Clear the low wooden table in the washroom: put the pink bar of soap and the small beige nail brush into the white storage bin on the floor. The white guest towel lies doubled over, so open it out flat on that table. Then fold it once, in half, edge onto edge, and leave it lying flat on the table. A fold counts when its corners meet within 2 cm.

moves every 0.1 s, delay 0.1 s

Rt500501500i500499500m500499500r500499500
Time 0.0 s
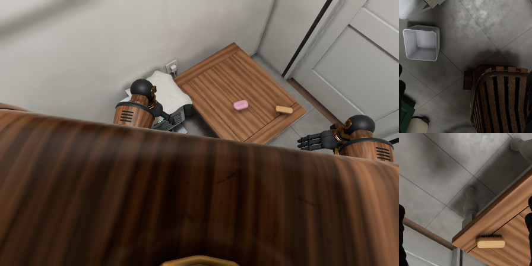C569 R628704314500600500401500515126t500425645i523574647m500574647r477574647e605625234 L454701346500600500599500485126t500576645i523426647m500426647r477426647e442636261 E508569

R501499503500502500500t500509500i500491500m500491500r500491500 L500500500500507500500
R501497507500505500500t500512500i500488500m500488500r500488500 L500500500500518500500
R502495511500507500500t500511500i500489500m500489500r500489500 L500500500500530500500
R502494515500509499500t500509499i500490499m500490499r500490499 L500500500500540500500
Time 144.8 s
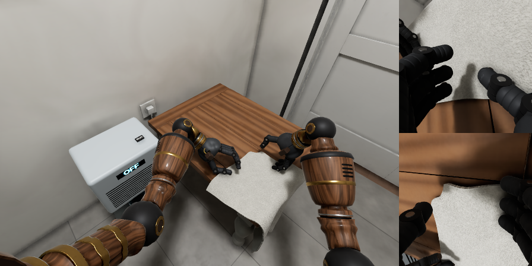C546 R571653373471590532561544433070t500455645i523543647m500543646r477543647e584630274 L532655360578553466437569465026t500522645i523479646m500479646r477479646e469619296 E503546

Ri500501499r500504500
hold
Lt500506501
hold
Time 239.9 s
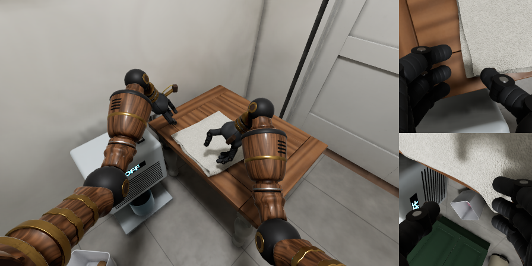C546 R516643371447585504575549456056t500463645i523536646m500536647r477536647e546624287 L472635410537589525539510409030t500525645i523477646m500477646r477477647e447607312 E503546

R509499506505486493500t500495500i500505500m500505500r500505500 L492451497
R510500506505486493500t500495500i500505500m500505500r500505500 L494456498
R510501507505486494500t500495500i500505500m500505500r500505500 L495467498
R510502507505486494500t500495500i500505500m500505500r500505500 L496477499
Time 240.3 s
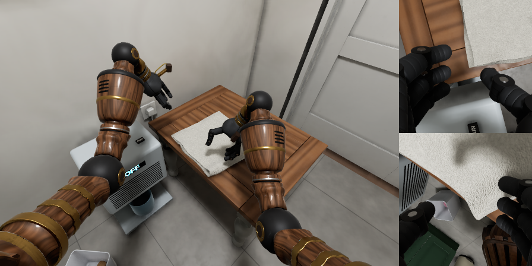C546 R520643374455589500587543477066t500458645i523542646m500542647r477542647e547620292 L469615409537589526539510409030t500525645i523477646m500477646r477477647e445601316 E503546

R511502507505486493500t500494500i500505500m500505500r500505500 L498489499
R512502507505486493500t500494500i500505500m500505500r500505500
R512503508505486494500t500494500i500505500m500505500r500505500
R512504508505487494500t500494500i500505500m500505500r500505500
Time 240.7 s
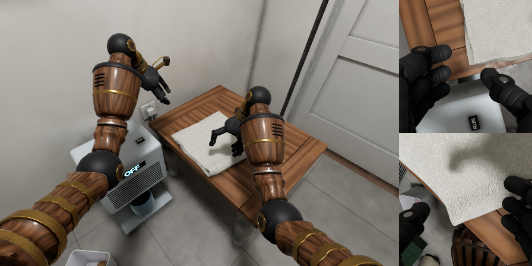C546 R526645377464593498593536500078t500452645i523547646m500547647r477547647e548617296 L469611408537589525539509409030t500525645i523477646m500477646r477477647e444598318 E503546

R512504508505487494500t500495500i500505500m500505500r500505500
R511504507505486494500t500495500i500504500m500504500r500504500
R511505507505486493500t500495500i500505500m500505500r500505500
R511505507505486493500
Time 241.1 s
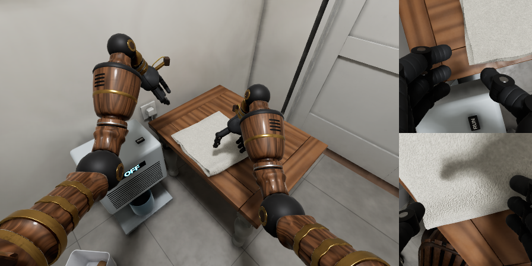C546 R531647380473596498594526522088t500446645i523552647m500552647r477552647e549614298 L469611408537589525539509409030t500525645i523477646m500477646r477477647e444598318 E503546

R510505506505486494500t500494500i500505500m500505500r500505500 L500499500
R509505506506486494500
R508505505506486494500t500494500i500505500m500505500r500505500
R507506504505486494500
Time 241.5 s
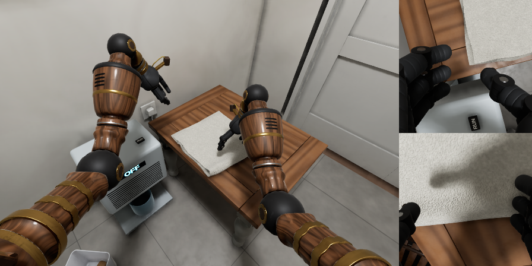C546 R535649383482598501590516541097t500442645i523557647m500557647r477557647e548613299 L469611408537589525539509408030t500525645i523477646m500477646r477477647e444598318 E503546

R506506503505487493500t500494500i500506500m500506500r500506500
R504505502505487493500i500504500
R502504502505486494500t500494500i500506500m500506500r500506500
R501503501504488495500
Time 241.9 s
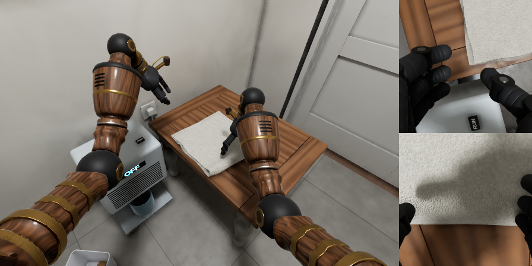C546 R538652385492599506578503562110t500436645i523563647m500563647r477563647e547614298 L469611408537589525539509408030t500525645i523477646m500477646r477477647e444598318 E503546

R501504500503493497500t500494500i500505500m500505500r500505500
R500505500i500504500
R500506500t500495500i500505500m500505500r500505500
R500505500
